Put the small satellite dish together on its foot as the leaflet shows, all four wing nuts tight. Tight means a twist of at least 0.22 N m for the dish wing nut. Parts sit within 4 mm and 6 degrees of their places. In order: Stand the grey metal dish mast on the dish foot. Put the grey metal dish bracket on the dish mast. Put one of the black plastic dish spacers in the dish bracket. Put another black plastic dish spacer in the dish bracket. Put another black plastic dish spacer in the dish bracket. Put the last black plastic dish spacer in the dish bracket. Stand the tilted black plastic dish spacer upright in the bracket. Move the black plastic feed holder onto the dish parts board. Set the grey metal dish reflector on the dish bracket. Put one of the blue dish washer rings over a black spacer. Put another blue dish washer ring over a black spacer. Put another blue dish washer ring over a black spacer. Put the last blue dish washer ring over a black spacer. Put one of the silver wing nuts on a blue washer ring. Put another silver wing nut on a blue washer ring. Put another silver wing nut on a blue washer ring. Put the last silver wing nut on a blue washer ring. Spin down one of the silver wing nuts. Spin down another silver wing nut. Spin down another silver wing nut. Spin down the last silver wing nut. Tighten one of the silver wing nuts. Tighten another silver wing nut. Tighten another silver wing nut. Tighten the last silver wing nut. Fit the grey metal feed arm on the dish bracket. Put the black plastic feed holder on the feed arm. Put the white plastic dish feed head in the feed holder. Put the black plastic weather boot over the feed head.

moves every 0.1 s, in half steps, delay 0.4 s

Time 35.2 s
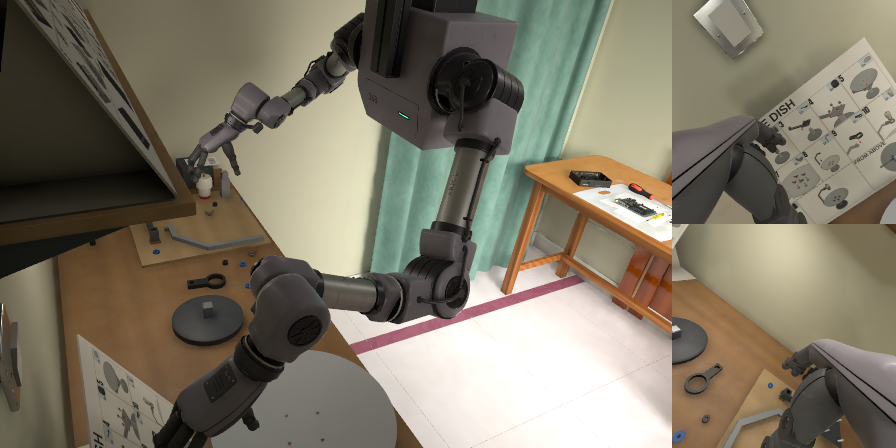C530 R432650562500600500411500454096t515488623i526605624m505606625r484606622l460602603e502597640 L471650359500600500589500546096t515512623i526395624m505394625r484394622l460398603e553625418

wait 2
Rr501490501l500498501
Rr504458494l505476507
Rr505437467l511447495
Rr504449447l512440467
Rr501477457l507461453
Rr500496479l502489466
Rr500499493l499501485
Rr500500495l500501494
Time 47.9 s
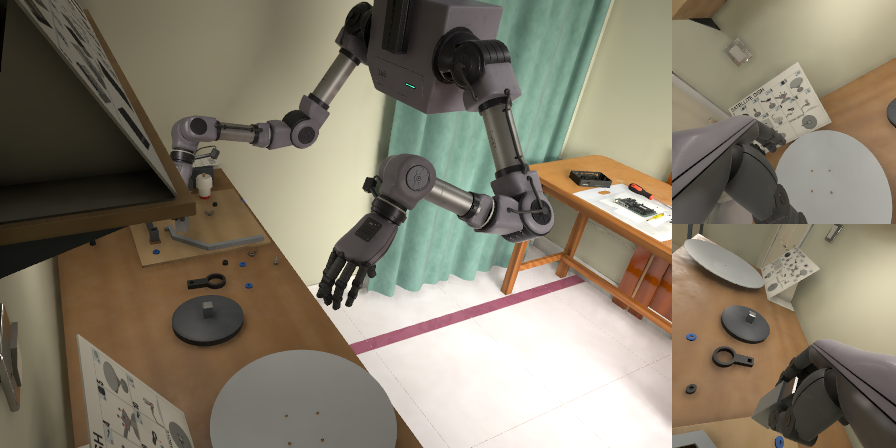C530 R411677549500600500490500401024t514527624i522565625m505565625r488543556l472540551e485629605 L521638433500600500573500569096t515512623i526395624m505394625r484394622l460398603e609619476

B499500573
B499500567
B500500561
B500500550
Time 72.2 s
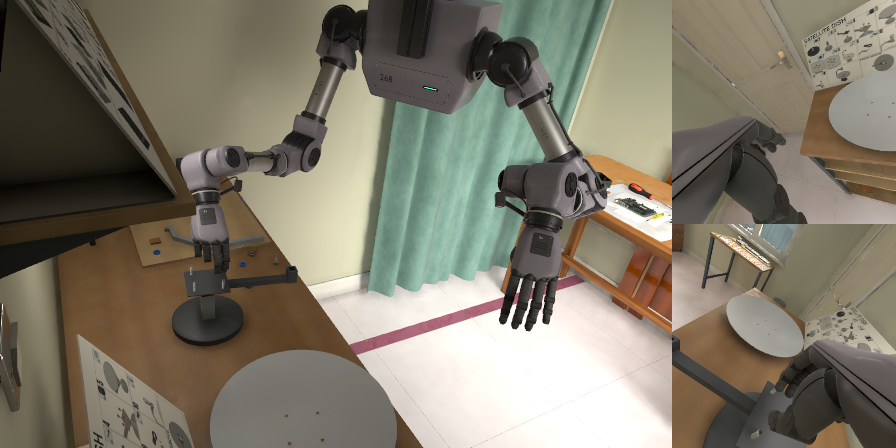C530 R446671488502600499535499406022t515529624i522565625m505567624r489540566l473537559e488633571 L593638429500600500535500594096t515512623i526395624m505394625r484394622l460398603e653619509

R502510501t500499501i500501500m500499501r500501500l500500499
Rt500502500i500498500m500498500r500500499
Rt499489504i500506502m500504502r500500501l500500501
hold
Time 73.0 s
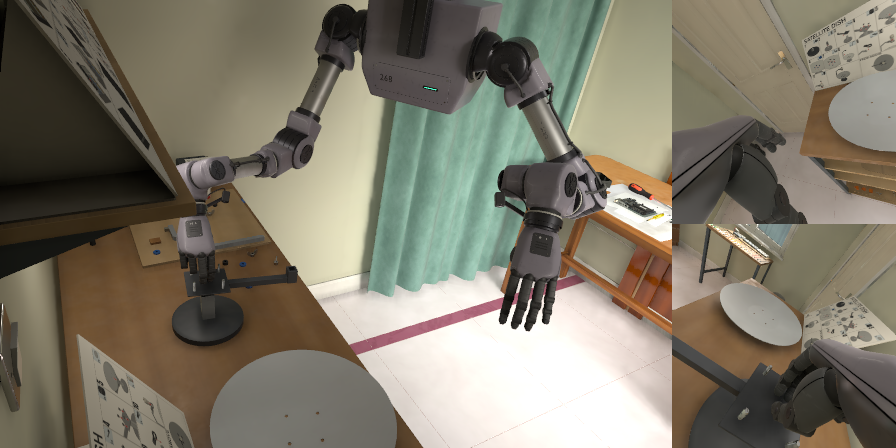C530 R441678486501600500533500406013t515534624i522561625m505561625r489540566l473537559e482629568 L593638430500600500535500594096t515512623i526395624m505394625r484394622l460398603e653619509

R500510500
R500514500
hold
R501512503t498500499
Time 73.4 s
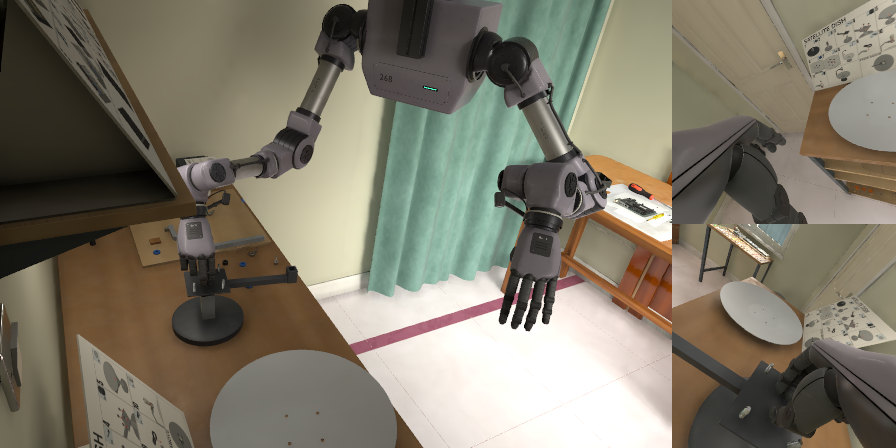C530 R441679486500600500534500406015t515532625i522562625m505562625r489540566l473537559e483629568 L593638430500600500535500594096t515512623i526395624m505394625r484394622l460398603e653619509

Rm500501501
Rt497500499
Rt497499500i500502500m500503501
R503506503t497495500i501506500m500508501
R503498503t497491500i501510500m500512501
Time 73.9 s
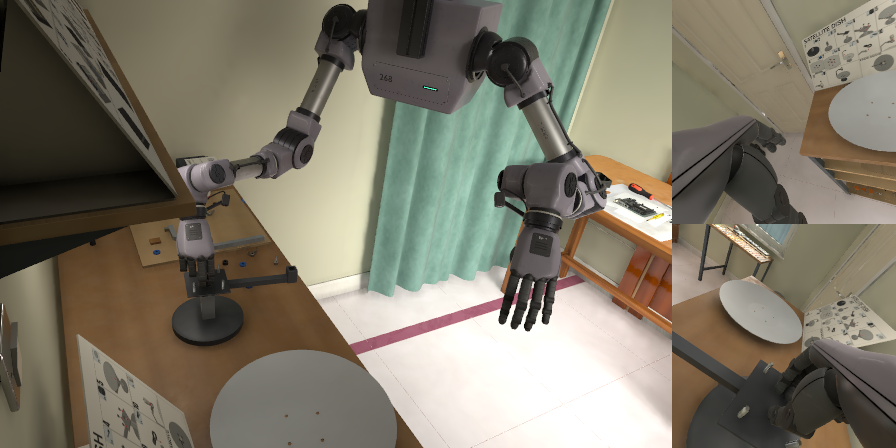C530 R440680486500600500533500406016t517531624i522562625m505561625r489540566l473537559e483629568 L593638429500600500535500594096t515512623i526395624m505394625r484394622l460398603e653619509

R501480503t498489500i501510500m500513501
R499458502t500494500i500504500
R498448499t501500501i500500501m500499500
R501456498t502502501
R501474498i500498500m500496500
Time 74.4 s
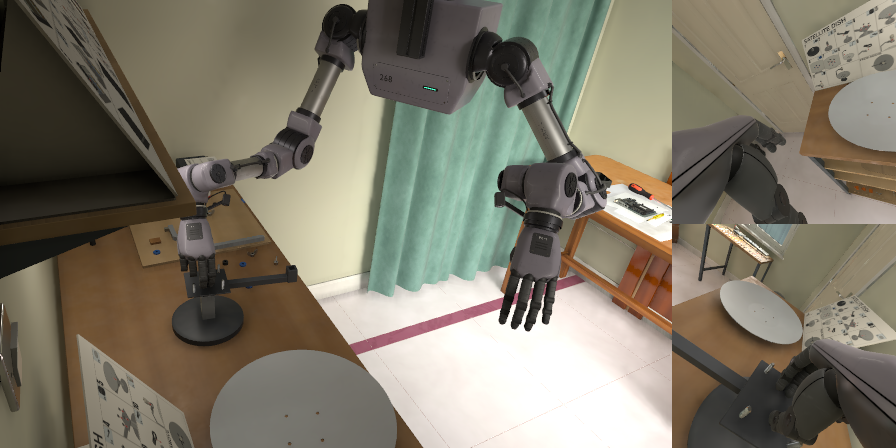C530 R441679486500600500533500406029t513525624i522569625m505570625r489540566l473537559e483629568 L593638430500600500535500594096t515512623i526395624m505394625r484394622l460398603e653620509

Rt501501500
hold
R500500500
hold
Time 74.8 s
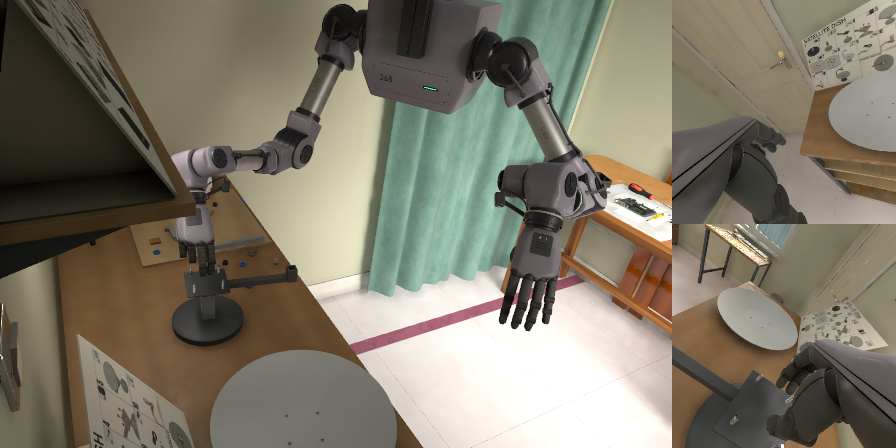C530 R441669486500600500533500406033t515523625i523571626m505571626r489540566l473537559e482629568 L593637430500600500535500594096t515512623i526395624m505394625r484394622l460398603e653619509

Rt500498500i500503501m500498499
Rt500489501i501513502m500487491
Rt500477501i502524502m500478475
Rt500470499i503526499m500476458
Rt500475497i502522497m500487461
Rt500485497
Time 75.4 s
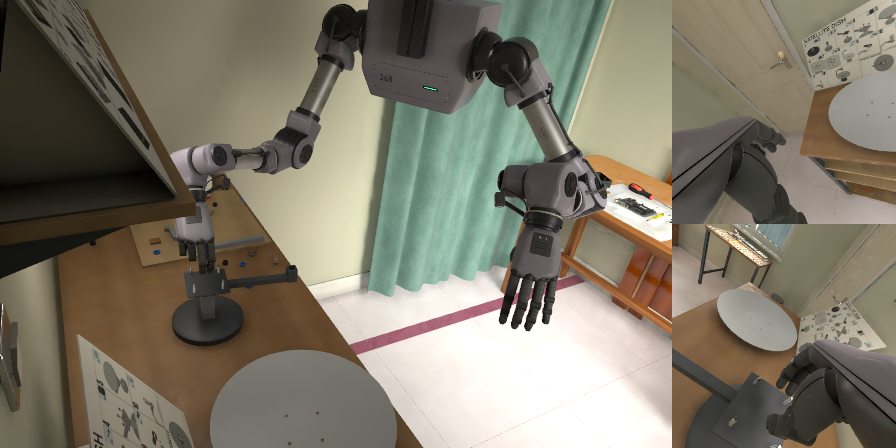C530 R441669486500600500534500406033t515523625i523571626m505569625r489540566l473537559e482629568 L593638430500600500535500594096t515512623i526395624m505394625r484394622l460398603e653619509

Rm500500491
Rm500500497
Rt500505501i500499500
R495500524i499496501
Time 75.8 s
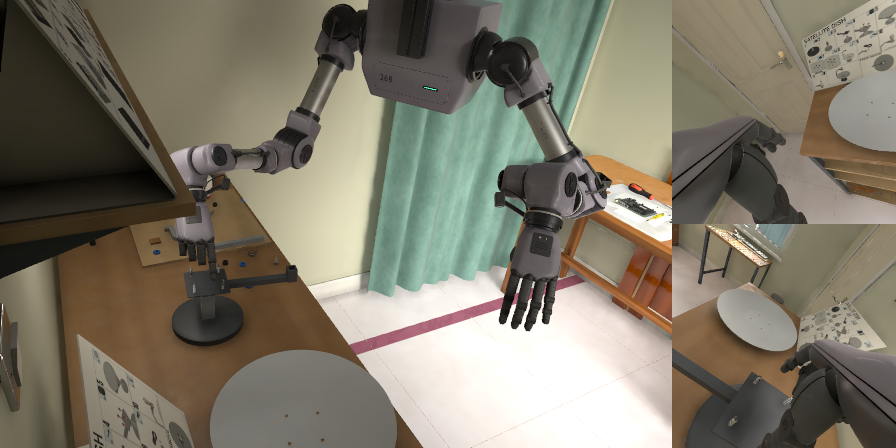C530 R441669486500600500534500406066t515492624i526602625m505543580r489540566l473537559e482629568 L593638430500600500535500594096t515512623i526395624m505394625r484394622l460398603e653619509

R489498558499504497500t500505501i499495501
R485502592499506497500t500506501i499493501
R483508609499506497500t500507500i499491500
R488522613498506499500t500509500i499490499
R494538613500506500500t500510495i499490494
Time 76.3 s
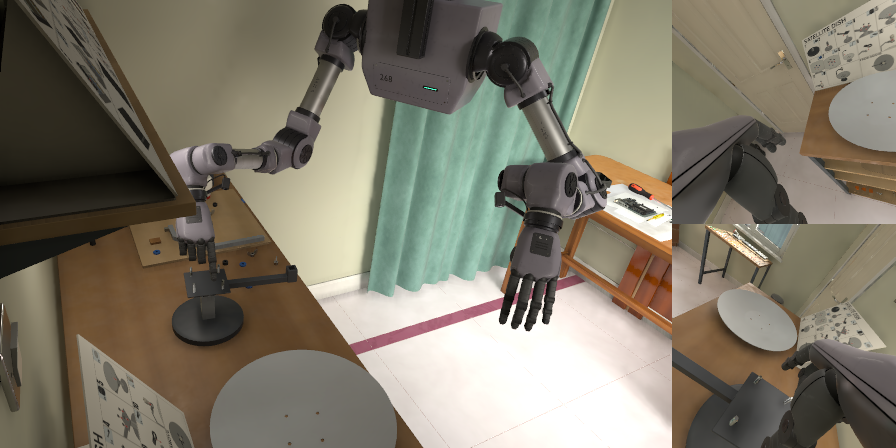C530 R440669489500600500533500406065t515493624i526602625m505544575r489540566l473537559e481631573 L593637429500600500535500594096t515512623i526395624m505394625r484394622l460398603e653619509

R501556611503506499500t500510490i499490490
R501566605502506501500t500510487i499490487
R501574599502506501500t500510488i499491489
R503580595502504501500t500510493i499491494
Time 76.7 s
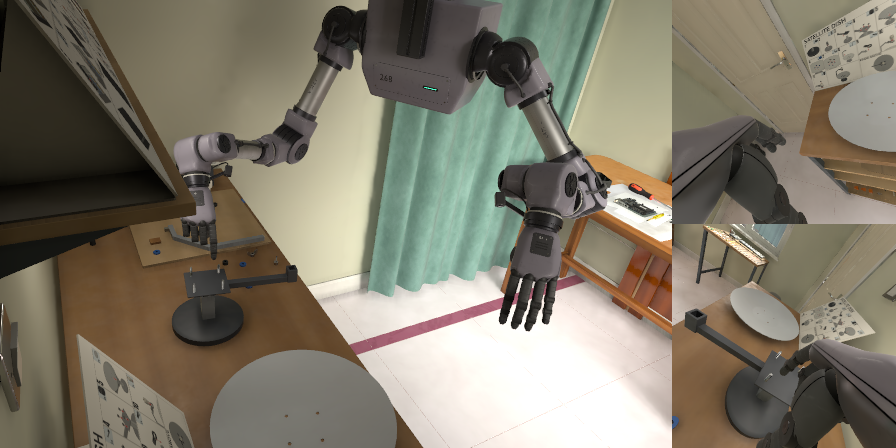C530 R437671509501600499529498404053t515500624i525592626m505544575r489540566l473537559e478635593 L593637429500600500535500594096t515512623i526395624m505394625r484394622l460398603e653619509

R503584582502504501500t500511497i499490498
R501590571500504500500t500505499i500497499
R501578543t501508498i500492497m500500498r500500499l500500499
R500558517500502500500t500499500i500498500m500500499r500499500l500500501
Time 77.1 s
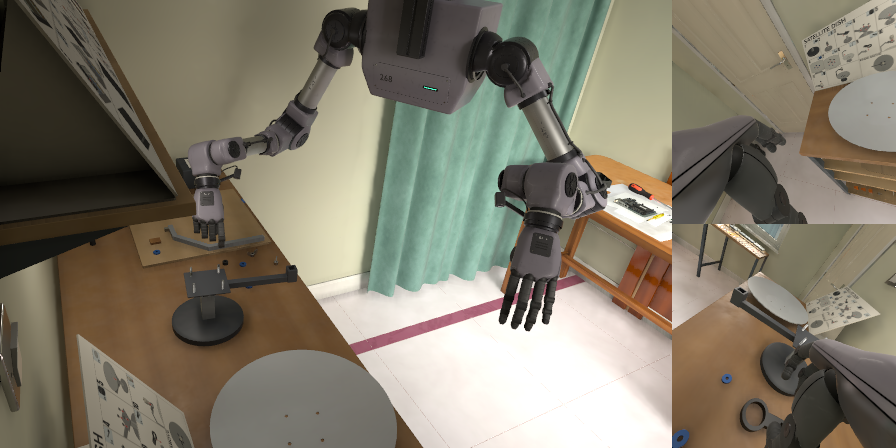C530 R438685532500600500525500403032t515514612i524578612m505544575r489540566l473537559e478634619 L593638430500600500535500594096t515512623i526395624m505394625r484394622l460398603e653619509

R500534500t500501500i500498501l500500501
R501514498t500500501m500500501r500500501l500500501
Rt500505499i499494498m500500499r500500499l500500499
Rt500499500i500499500m500500501r500501500l500500499
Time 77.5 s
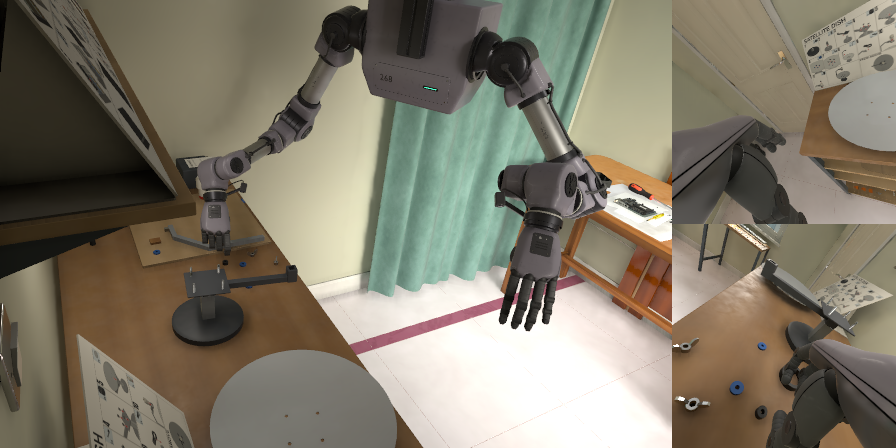C530 R438703547501600500522500403018t516523608i523569609m505544574r489540566l473537559e481633629 L593638430500600500535500594096t515512623i526395624m505394625r484394622l460398603e653619509

Rt499500500
R500512504t500499500i500503501m500500501r500500501
R501526509
R502534507
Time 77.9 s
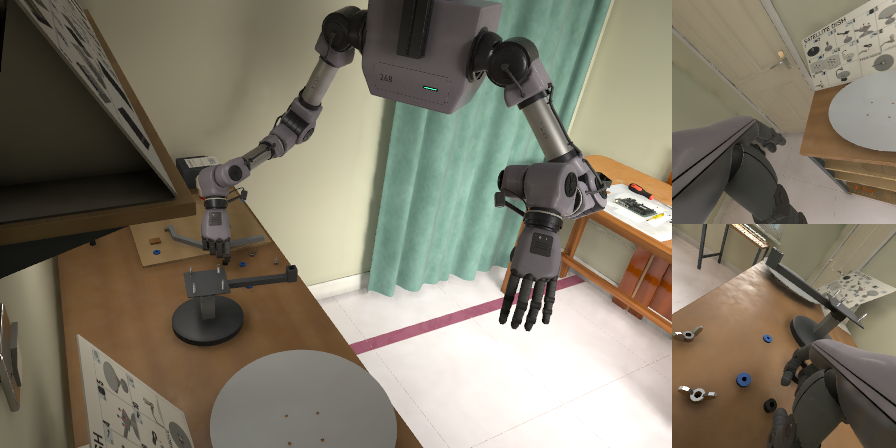C530 R438707547501600500522500402014t516526608i523566609m505544574r489540566l473537560e482634627 L593638430500600500535500594096t515512623i526395624m505394625r484394622l460398603e653619509

R503534503
R502522501
R500508500
hold
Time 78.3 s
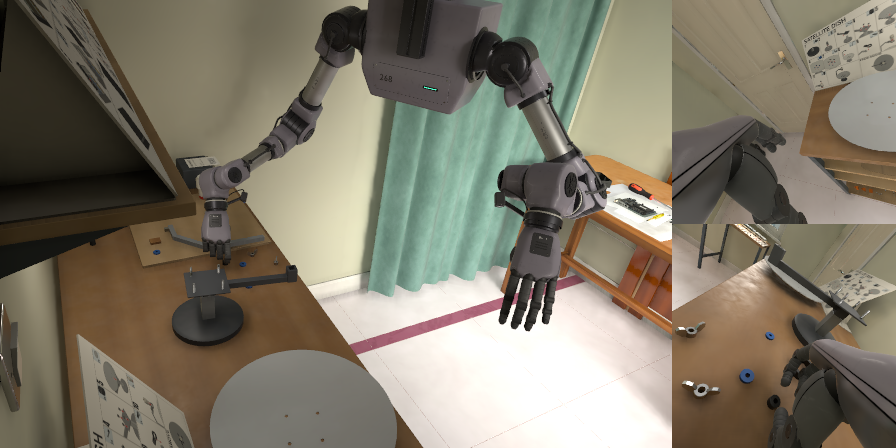C530 R438710548501600500522500402015t515526608i523567609m505543574r489540566l473537559e482634626 L593638430500600500535500594096t515512623i526395624m505394625r484394622l460398603e653619509

hold
R500500500
R498500499t500504500i500496500
R496500499t500505500i500495500
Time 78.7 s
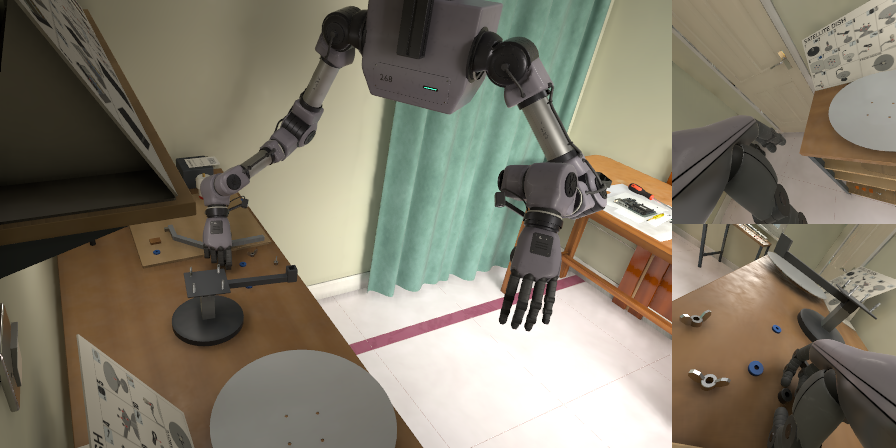C530 R439715549501600500522500402015t516526608i523567609m505543574r489540566l473537559e483635624 L593638430500600500535500594096t515512623i526395624m505394625r484394622l460398603e653619509

hold
Ri500495500
R499500502t500501500i500495500
Rt500502500i500495500
Rt500503500i500495500
Rt500499500i500499500
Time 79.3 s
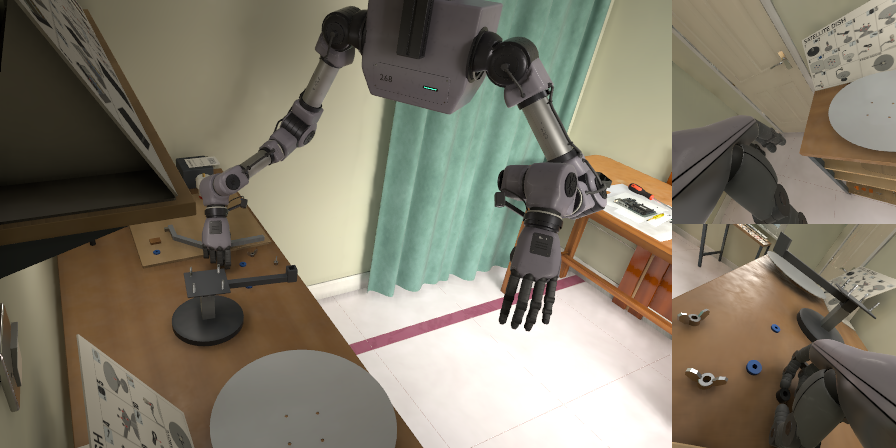C530 R438715548501600500522500402008t516530608i522562609m505543574r489540566l473537559e483635624 L593638430500600500535500594096t515512623i526395624m505394625r484394622l460398603e653619509

Rt500502499i500498498m500500498r500500498l500500499
Ri500498498m500500497r500500497l500500497
R500500500t501505498i500496498m500500497
R500480494m500500497r500500497
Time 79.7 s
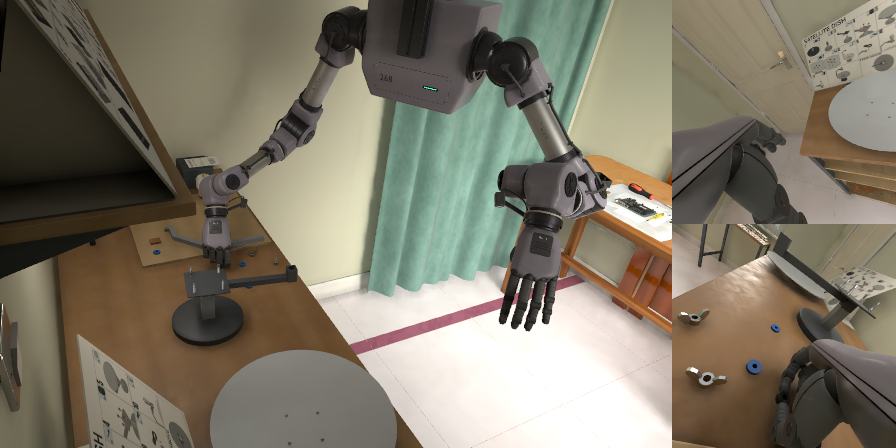C530 R438715548501600500522500402004t515531609i522557610m505543574r489540566l473537559e483635624 L593638430500600500535500594096t515512623i526395624m505394625r484394622l460398603e653619509

R500452487500502500500t501504499m500500497r500500497l500500498
R499432463502508501500m500500497l500500498
R499424429502512501500m500500497r500500497
R498424403500514500500m500500497r500501498l500501498
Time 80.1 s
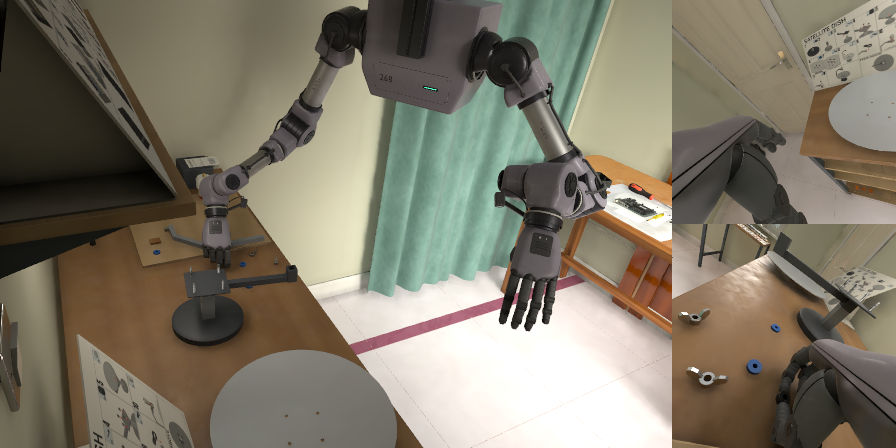C530 R438714548501600501522500402004t515532608i522557609m505544571r489540563l473537556e483635624 L593638430500600500535500594096t515512623i526395624m505394625r484394622l460398603e653619509

R496426398500514500500
R494432397500512500500
R492434390500510500500m500501499r500501499l500501499
R492438386500510500500
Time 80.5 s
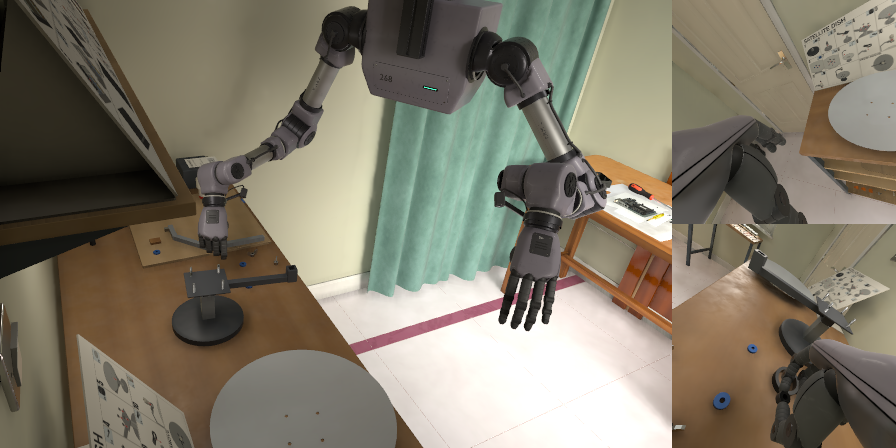C530 R438700538500600501515501401004t516532608i522557609m505544568r489540560l473537554e483635623 L593638430500600500535500594096t515512623i526395624m505394625r484394622l460398603e653619509

R492442390498510499500
R494446385497508501500
R496452381499508502500
R497460383499508502500
